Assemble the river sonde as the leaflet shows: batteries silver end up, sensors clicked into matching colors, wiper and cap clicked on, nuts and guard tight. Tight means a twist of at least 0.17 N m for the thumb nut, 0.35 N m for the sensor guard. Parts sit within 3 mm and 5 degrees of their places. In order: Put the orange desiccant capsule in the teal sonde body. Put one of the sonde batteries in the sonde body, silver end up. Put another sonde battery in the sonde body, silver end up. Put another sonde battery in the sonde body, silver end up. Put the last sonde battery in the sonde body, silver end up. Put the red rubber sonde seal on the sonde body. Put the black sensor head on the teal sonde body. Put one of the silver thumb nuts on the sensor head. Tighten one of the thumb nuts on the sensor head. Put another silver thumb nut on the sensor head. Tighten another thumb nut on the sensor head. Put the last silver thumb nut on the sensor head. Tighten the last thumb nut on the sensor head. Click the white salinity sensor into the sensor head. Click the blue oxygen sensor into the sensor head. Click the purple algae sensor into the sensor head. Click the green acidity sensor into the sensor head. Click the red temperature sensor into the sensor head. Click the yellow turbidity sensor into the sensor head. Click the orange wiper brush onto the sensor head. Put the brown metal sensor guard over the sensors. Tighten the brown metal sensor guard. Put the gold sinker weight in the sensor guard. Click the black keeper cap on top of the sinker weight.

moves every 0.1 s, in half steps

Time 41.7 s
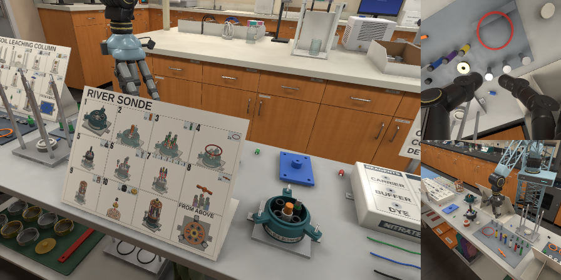C530 R439567443500600500565500424022t500476676i530622659m500522678r470624657e401417369

R396508531500496500500
R394508532500494500500
R394512530500494500500
R399522523499496502500
R410532514
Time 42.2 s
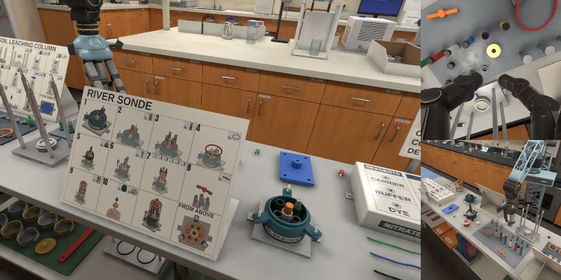C530 R412571450500600499567499426022t500476676i530622659m500522678r470624657e386421371

R420542504502498501500
R428546496
R433550489
R444552490
R458554491
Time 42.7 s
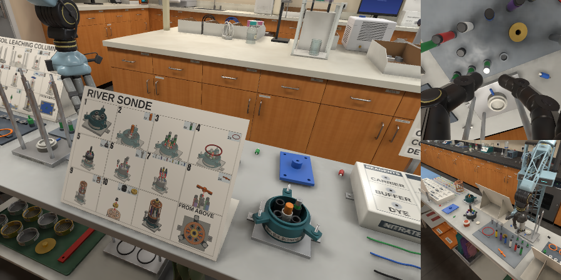C530 R394583449500600500568500427022t500476676i530622659m500522678r470624657e377427374

R473552493
R484552496
R492548499
R498546499
R501540498
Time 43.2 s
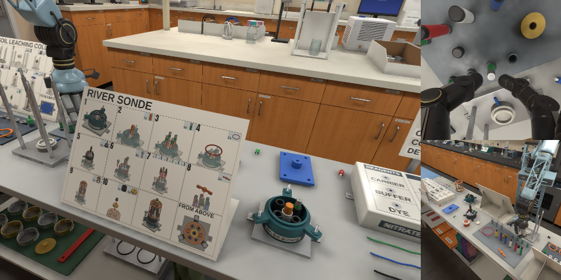C530 R391595448500600500568500427022t500476676i530622659m500522678r470624657e374434380

R503532499
R500520500
hold
R500502500
hold
hold
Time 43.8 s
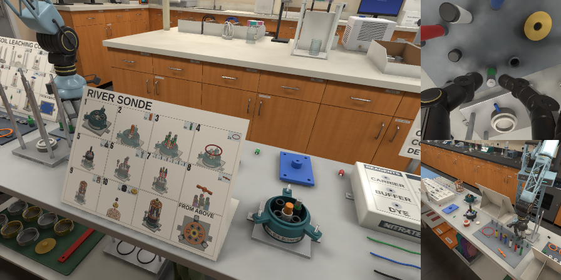C530 R391600448500600500568500427022t500476676i530622659m500522678r470624657e375438382

Rt500503500i500502498m500498500
Rt500505500m500496500
Rt500505500m500496500
Rt500505500i500503497m500496500
Rt500505500m500495500
Rt500505500
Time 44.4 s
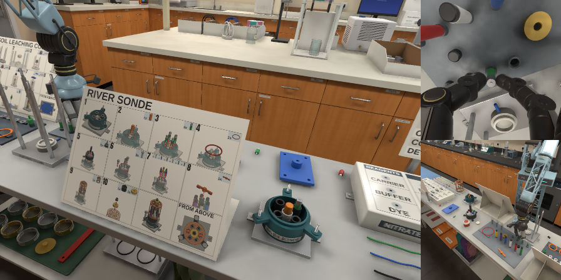C530 R391600448500600500568500427012t500482676i530621660m500517678r470624657e375437382

Rt500502499m500497499
Rt500505497i500501499m500491496r500496503
Rt500509496i500497502m500484493r500493506
Rt500511495i500494505m500483492r500492506
Ri500494505m500483493r500492506
